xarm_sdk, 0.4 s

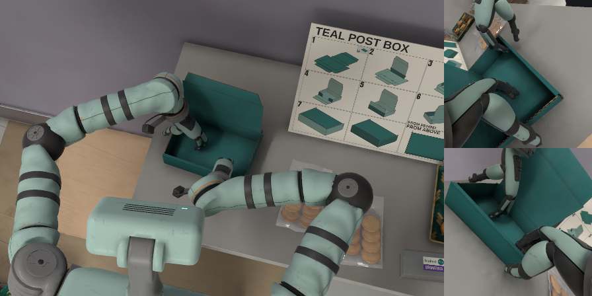R 481 -47 41, 7 -1 -100, 99 -10 7, 21, tips 12 23 105, 18 57 106, 4 57 106. L 568 78 28, 2 33 -95, 5 94 33, 75, tips 12 5 105, 18 -83 105, 5 -84 105. Base. Camera -71 -190 1413, 42 11 -90, 24 -97 0
right.set_servo_cartesian([481.4, -47.0, 40.8, 175.8, 0.1, 84.4])
right.set_gripper_position(226)
right.move_thumb(12.3, 23.0, 104.8)
right.move_index(18.3, 57.0, 105.8)
right.move_middle(3.9, 57.1, 106.3)
left.set_servo_cartesian([567.8, 77.9, 27.6, 160.9, 0.4, 177.1])
left.set_gripper_position(794)
left.move_thumb(12.1, 4.7, 104.8)
left.move_index(18.1, -82.6, 105.1)
left.move_middle(4.9, -83.7, 105.0)
base.move(0.0, 0.0, 0.0)

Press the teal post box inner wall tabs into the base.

right.set_servo_cartesian([481.6, -46.1, 47.4, 175.9, 0.1, 84.4])
right.set_gripper_position(189)
right.move_thumb(12.5, 23.5, 104.5)
right.move_index(17.8, 52.4, 104.7)
right.move_middle(2.8, 53.6, 104.6)
left.set_servo_cartesian([567.0, 79.7, 21.1, 160.0, -0.2, 176.8])
left.set_gripper_position(825)
left.move_thumb(12.3, 3.8, 104.8)
left.move_index(17.9, -83.6, 105.1)
left.move_middle(3.6, -89.7, 105.8)
